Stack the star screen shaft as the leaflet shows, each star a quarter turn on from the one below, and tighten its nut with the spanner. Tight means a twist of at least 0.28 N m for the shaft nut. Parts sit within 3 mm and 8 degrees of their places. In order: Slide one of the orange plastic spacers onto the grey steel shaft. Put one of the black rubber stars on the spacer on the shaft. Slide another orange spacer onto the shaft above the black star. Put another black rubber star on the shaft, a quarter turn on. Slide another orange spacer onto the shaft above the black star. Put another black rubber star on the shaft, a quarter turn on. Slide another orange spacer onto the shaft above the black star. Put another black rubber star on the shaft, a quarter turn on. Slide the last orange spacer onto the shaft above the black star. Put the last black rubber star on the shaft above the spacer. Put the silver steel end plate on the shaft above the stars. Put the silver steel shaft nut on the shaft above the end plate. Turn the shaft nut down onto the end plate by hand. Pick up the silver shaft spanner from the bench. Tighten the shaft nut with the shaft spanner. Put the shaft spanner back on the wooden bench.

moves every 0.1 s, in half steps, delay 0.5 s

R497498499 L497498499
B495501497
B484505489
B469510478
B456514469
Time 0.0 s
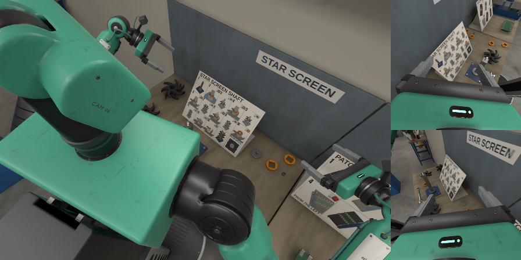C556 R594631315466539586591490541110e562666214 L473631425581557485470517406110e362656400

B448516464
B447517462
B452515466
B462512473
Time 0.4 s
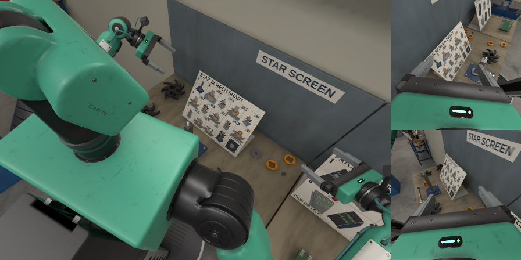C556 R592631310468539586592491539110e560666210 L474632422580557483468517407110e362656399

B476507482
hold
hold
hold
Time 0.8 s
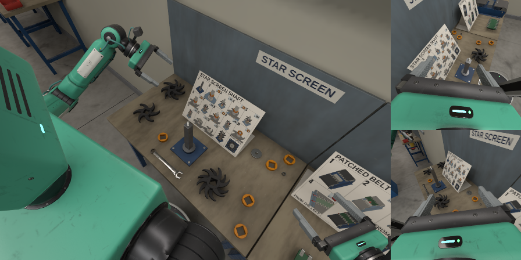C556 R577630276477539589595490529110e536666184 L471630400578557475458518411110e359656392

hold
hold
hold
hold
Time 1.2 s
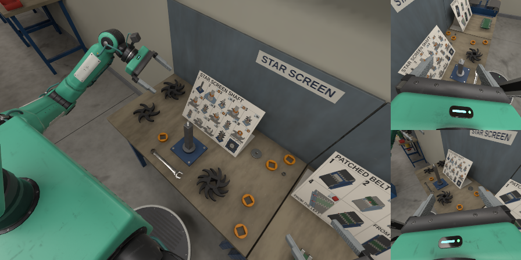C556 R571630265481539590596490524110e523666171 L470631394577557472455518413110e358656388

hold
hold
hold
R489514506497498499500 L493516498500494500500
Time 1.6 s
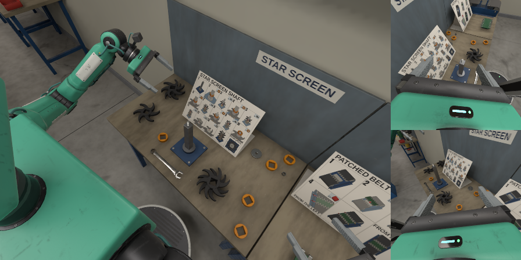C556 R571631265481539590596490525110e523666171 L471631394577557471455517413110e357656389

R480532515495494497460 L491538497498488501470
R470554529491490497460 L487566498496480499500
R464570537488488496460 L483584499496474499500
R459582541488486496460 L481598500494470500500
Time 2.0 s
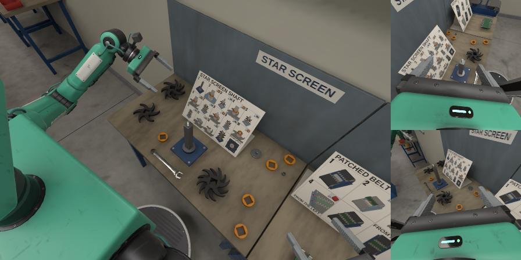C556 R572631266481539590596490525110e523666171 L471631394577557471455517413110e357656388

R457584542485484494471 L480602498494468500500
R457586543485484494500 L480604498496468499500e452542430
R457586543485486494500 L481604500496468499500e459542427
R457586542485486494500 L480602498494468500500e467540425
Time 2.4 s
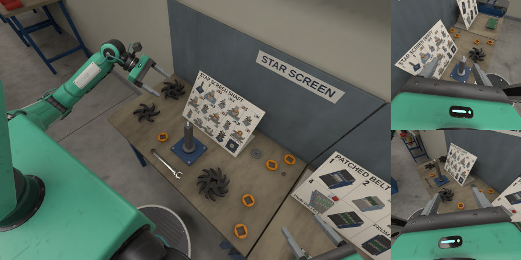C556 R567640270477544587595490530071e522667171 L470641394580556479465515408080e352659384

R457586542485484494500 L480604498494468502500e472540421
R457586543485484494500 L479606499496468501500e479542418
R459586543485486494500 L479604499496468499500e486544414
R459584543485486494500 L479604499494468500500e495544409
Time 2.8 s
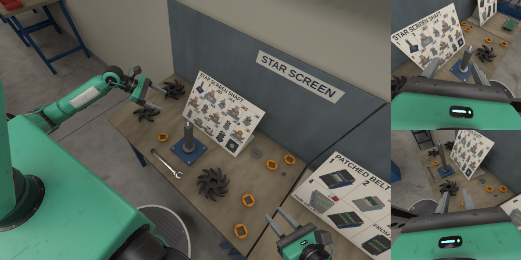C556 R559658280470553579590490542034e521668171 L466663394583555495486512402080e340668370

R459584541485486494500 L478602497494468500500
R459584541485486494500 L476604497494468502500
R461584540485486494500 L476604497494468502500
R459586543485484494500 L479600499496470501500
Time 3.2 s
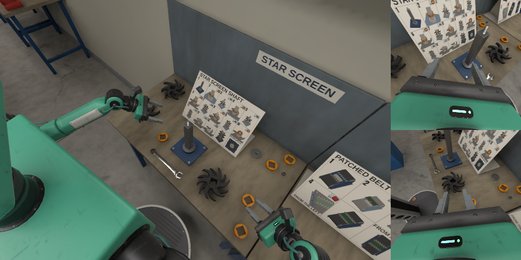C556 R550677289464563569585491553034e524669174 L462686394582555512510508401080e334676353

R461584542488484496500 L480588498496472499500
R463580540488486496500e502536558 L482568497496478499500
R465570535488488496500e497534556 L487542498498486501500
R473552526490492495500 L493518498
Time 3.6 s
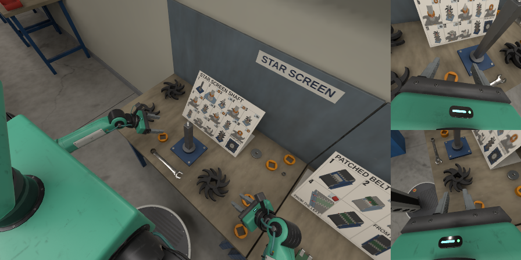C556 R541696299459571558578494562034e529671180 L458708394578556528532503405080e334685334

R483534518494494496500 L497506499500498500500
R492514507
R496502501
R497498499500500500500
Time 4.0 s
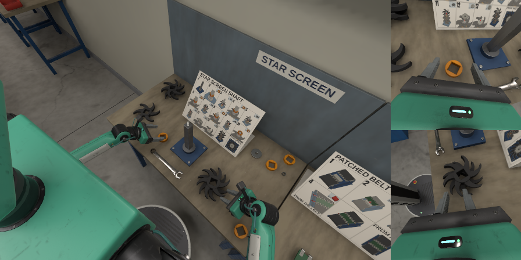C556 R533714308456577546571498571034e532677192 L455724393572557539548500412080e340691316

hold
hold
hold
hold
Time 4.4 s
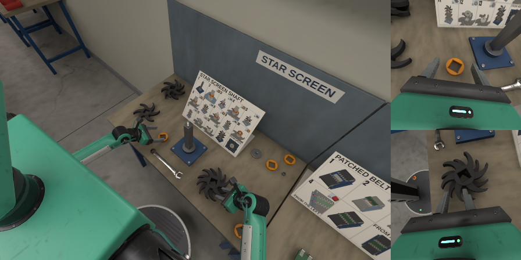C556 R530720311456580541568499573034e532681198 L454726393571557541550500413080e341692313

R497496497 L497496499
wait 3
L511512503
L521526506
L521536506500502500500
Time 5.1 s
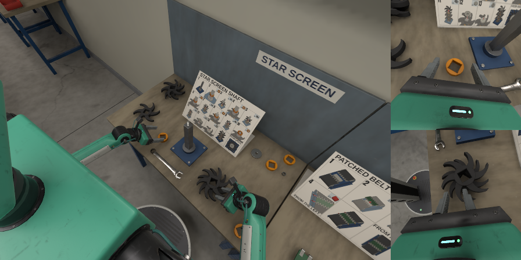C556 R530720311456580541568499574034e532681198 L454726393571557541550500413080e341692313

L514540504
L503538503
L500530500
L497514499
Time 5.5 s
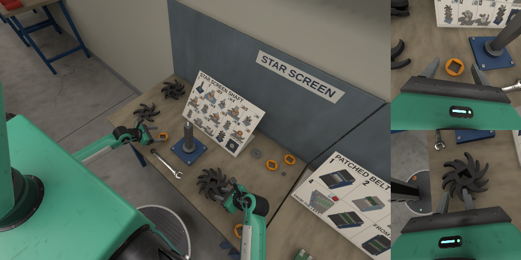C556 R530720311456580541568499573034e532681198 L456727394571557541550500413080e342692314

hold
hold
L497498499500500500460
hold
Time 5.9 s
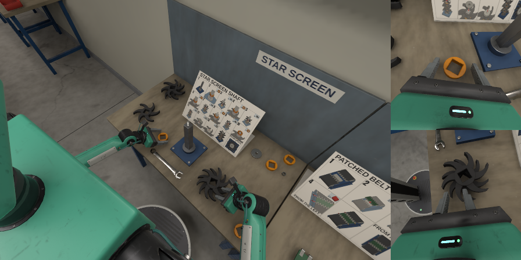C556 R530720311456580541568499574034e532681198 L458736395572557540549500413080e345694316

hold
L500500500
hold
hold
hold
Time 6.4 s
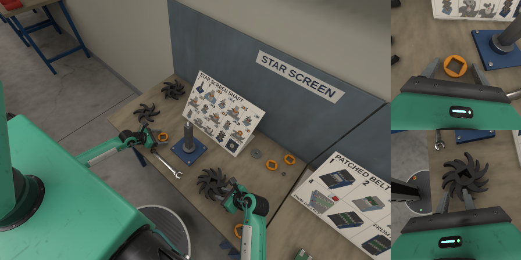C556 R530720311456580541568499574034e532681198 L458737395572557540549500413073e346694316

hold
L499480498
L501456497500504500500
L511428494500510500500
L520410489500518500500
L530402484500526500500e479480578
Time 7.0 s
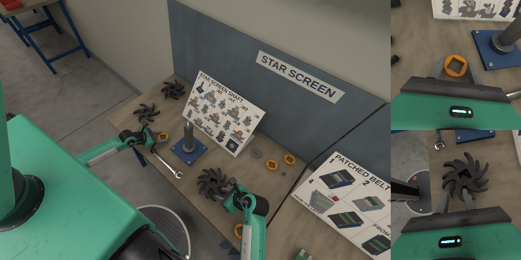C556 R530720311456580541568499574034e532681198 L458737395572557540549500413056e346694316

L536396482499532498500e483474596
L539396479499536498500
L539396477499536498500
L539394477500536500500
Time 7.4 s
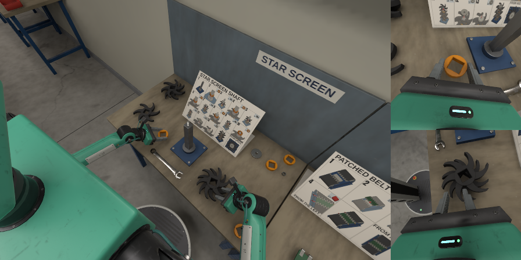C556 R530720311456580541568499573034e532681198 L460726394573557537545500411056e344693318

L539394477500534500500
L539394477499534498500
L540396474499536498500
L542396474499538498500
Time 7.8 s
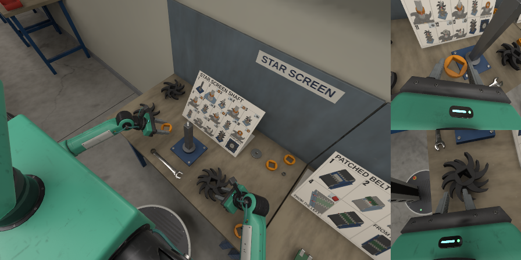C556 R530720311456580541568499573034e532681198 L467705390580557519523500403056e341688335

L546402472499536498500
L553416470499536498500e586480562
L557438469500534500500e591486548
L552472472500526500500
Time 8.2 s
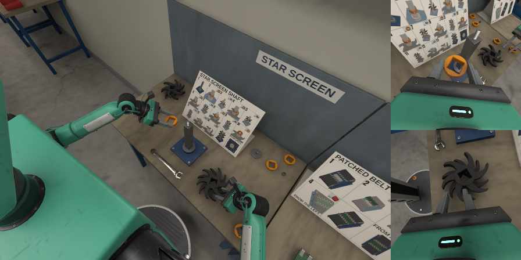C556 R530720311456580541568499574034e532681198 L475684386582557499499500400056e346683354

L539500479499518498500
L519514487
L505514496
L497508499
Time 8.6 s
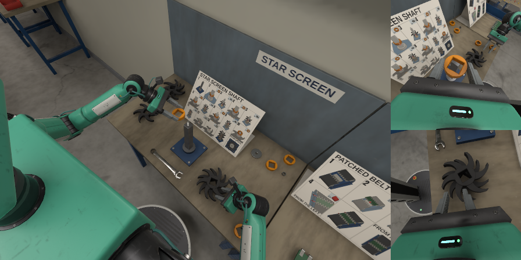C556 R530720311456580541568499573034e532681198 L486665380579557478473500404056e360677370

hold
hold
hold
hold
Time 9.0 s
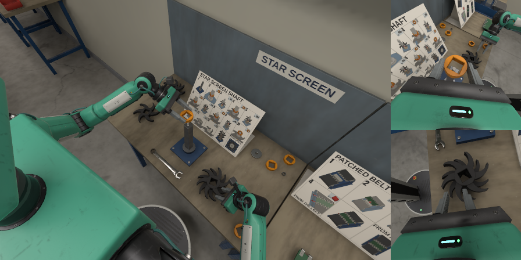C556 R530720311456580541568499574034e532681198 L493665377576557469462500407056e371677374

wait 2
L501512497503502501500
L505528496
L505540496
L501542497
L497534499
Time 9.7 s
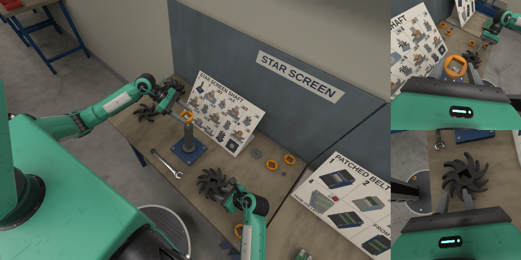C556 R530720311456580541568499573034e532681198 L493666377576557469462500407056e371677373

L497522499
L497516499
L497512499
L497510499
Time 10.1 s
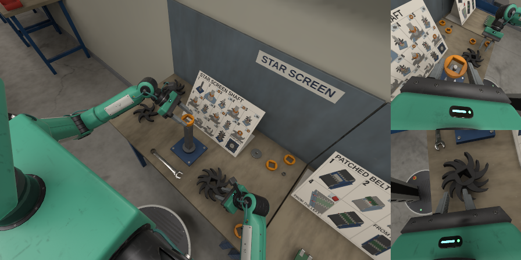C556 R530720311456580541568499574034e532681198 L494673376575558469462500408056e371678372

L497508499
hold
hold
hold
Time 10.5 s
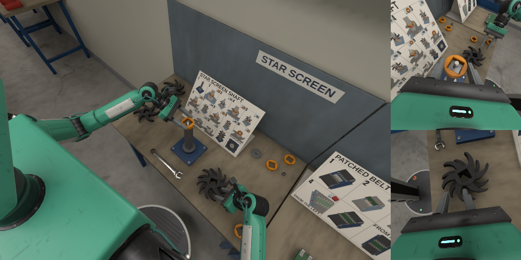C556 R530720311456580541568499574034e532681198 L494678376575558469462500408056e369680369

L496516501
L496532501
L496548501501500502500
L496558501
L496568501
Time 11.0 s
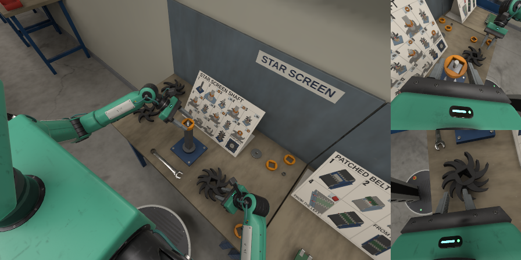C556 R530720311456580541568499573034e532681198 L495679376576557469462500408056e369680369

L494576502e495518472
L494578500
L496578501
L496578501
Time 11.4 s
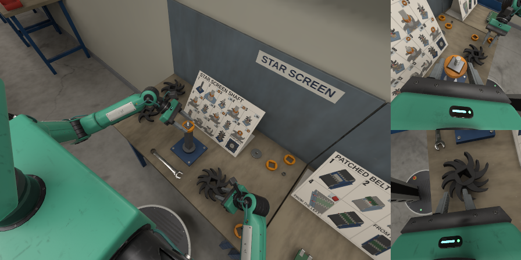C556 R530720311456580541568499573034e532681198 L495685376575558469462500408056e368681367

L496576499
L494576500
L496572501
L496564501
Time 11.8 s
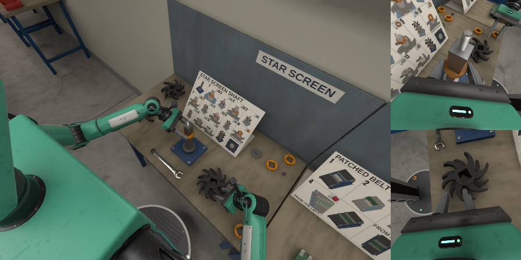C556 R530720311456580541568499573034e532681198 L495700376575558468461500408056e367685361

L496550499
L496534499e508508485
L496522499
hold
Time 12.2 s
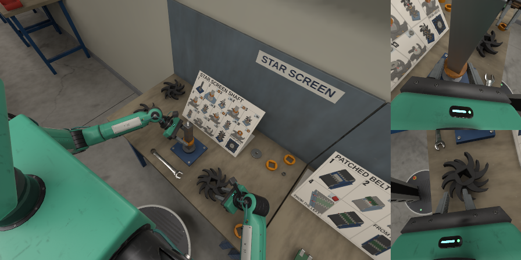C556 R530720311456580541568499574034e532681198 L495717376575558469461500408056e367687357

hold
hold
L496500499500500500516
hold
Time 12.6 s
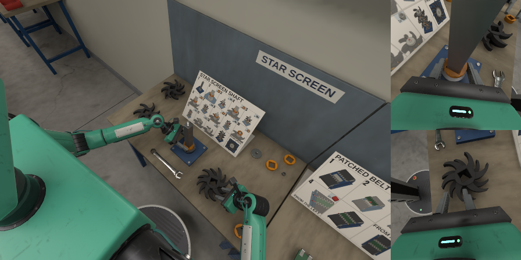C556 R530720311456580541568499574034e532681198 L495728376575558469462500408056e368689354

L496498501
L498496501
hold
hold
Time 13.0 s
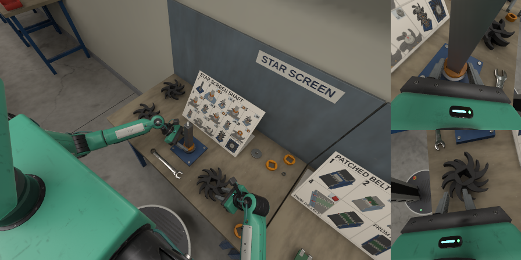C556 R530720311456580541568499574034e532681198 L495729376575558469462500408056e369690353

R496514508500502500500 L485486505
R495530516 L468474513
R492540515498502501500 L452462520
R494544508 L444458523
R497538503 L451462518
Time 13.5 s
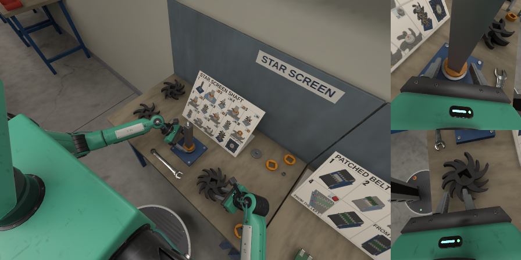C556 R530720311456580541568499574034e532681198 L494729376575558469462500408072e369690353

R498530501e487510506 L466472511
R499516498 L483486506
hold
hold
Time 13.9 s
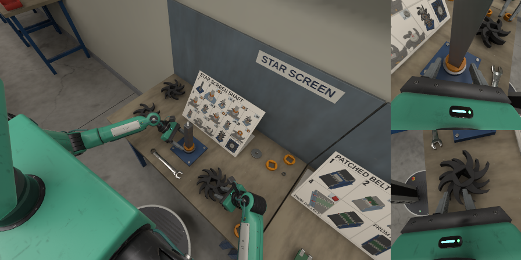C556 R529726313456580541569500573034e530683200 L489725379575558469462500408072e363688355

R499500498500500500466 L499498498
hold
hold
R497498499
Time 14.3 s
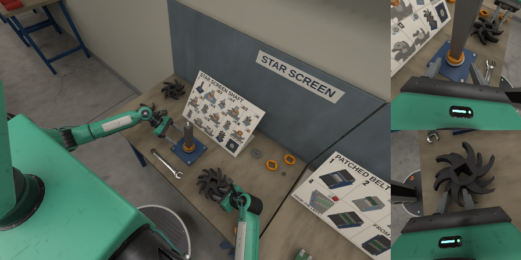C556 R529732314456580541569501573034e528685201 L481719382575558469462500408072e356685357

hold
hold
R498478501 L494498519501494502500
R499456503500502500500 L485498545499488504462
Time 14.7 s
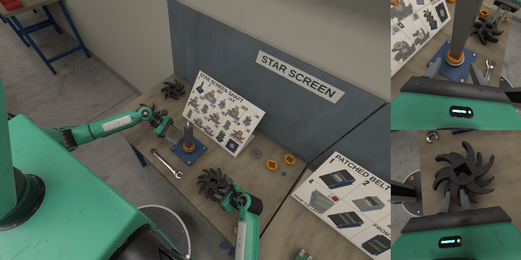C556 R529732314456580541569501573021e528684201 L481719382575558469462500408072e356685357

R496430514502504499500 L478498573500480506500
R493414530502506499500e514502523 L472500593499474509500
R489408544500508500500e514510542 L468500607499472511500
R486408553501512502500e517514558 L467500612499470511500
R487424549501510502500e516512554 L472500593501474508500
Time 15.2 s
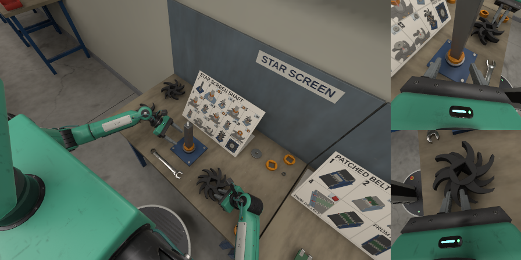C556 R529731314456580541569501572021e528684201 L481719383575558470463500407072e356685357

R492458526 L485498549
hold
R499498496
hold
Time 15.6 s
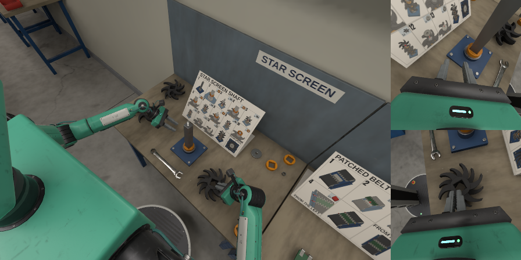C556 R528715320459580543572500569000e531684206 L475719402576563482480497402034e355681361

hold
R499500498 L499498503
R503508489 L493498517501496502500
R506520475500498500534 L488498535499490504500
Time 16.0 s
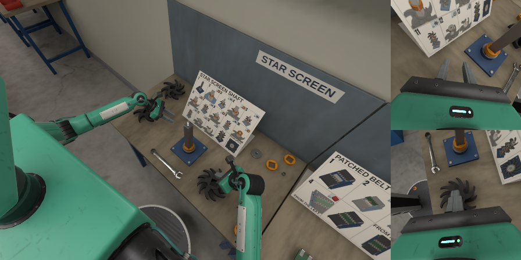C556 R526705326460580545575501566000e533686213 L471720414575566491491497400034e355680364

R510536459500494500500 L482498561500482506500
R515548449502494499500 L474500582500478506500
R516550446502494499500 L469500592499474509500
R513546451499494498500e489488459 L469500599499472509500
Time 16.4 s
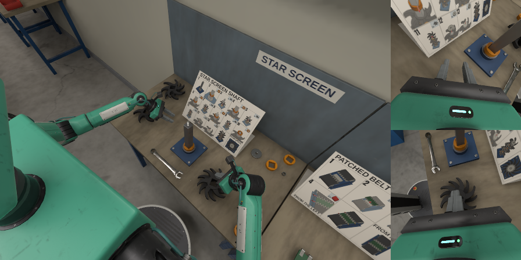C556 R526705326460580545575501566000e533686213 L471720414575566491491497400034e355680364

R511534463 L470500600499472511500
R506522475500498500500 L469500599499474511500
R502510487500498500500 L467500599501472510500e533484529
L468500601501472510500e537484528
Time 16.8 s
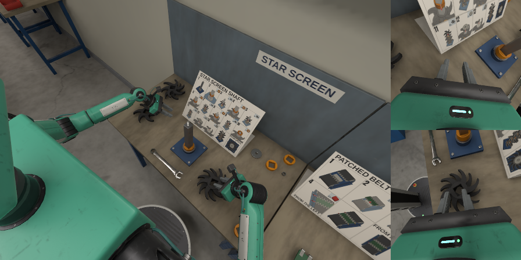C556 R528712319458580544573500568034e533683204 L468720427573568499502496400034e355678367

R499500498 L468500601501472508500
L469500599499472509500
L471500590499474511500
L474498580501476510500
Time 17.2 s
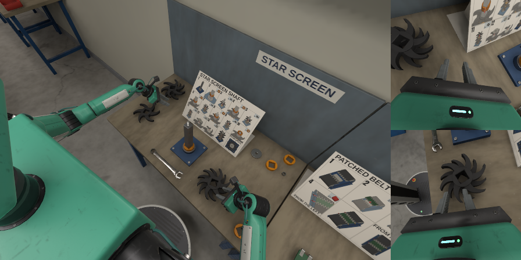C556 R531720311458580543571500571034e531681197 L461720448567574512522496403034e360673374

L478498560500482506500
L485498539501488504500
L493498517
L499498503501498502500
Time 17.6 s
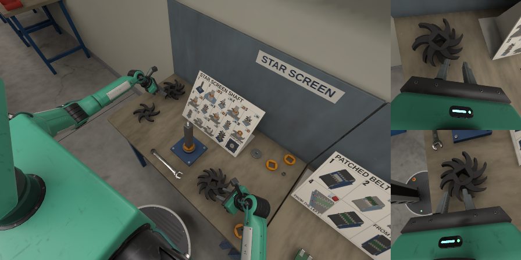C556 R531720310457580542571500571034e531681197 L454721470558578524542497409034e367669381

hold
hold
L499498498
hold
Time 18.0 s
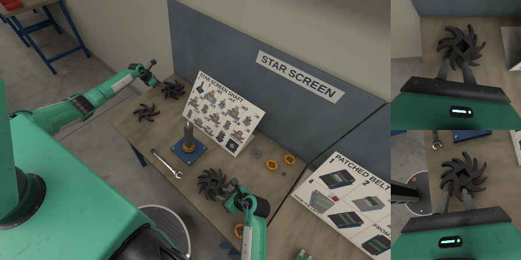C556 R531720310457580542571500571034e531681197 L449720484551580531553499416034e374664386

R496506501
R490522509
R489536512
R490542509
R495540504
